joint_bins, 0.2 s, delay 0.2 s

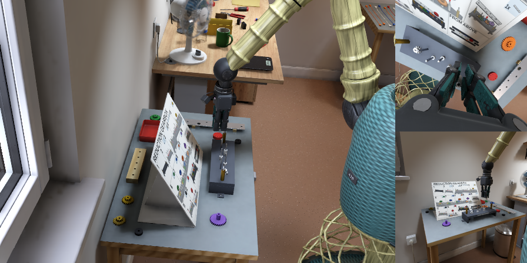R joints 163 10 -11 125 -10 -37 -2, 568 -353 168, 0 0 -100, -6 -100 0, 12. Torso joints 454. Camera 1021 1069 1123, -21 -81 -55, -98 21 7

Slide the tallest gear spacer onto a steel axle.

125 128 128 129 128 133 128 20 128
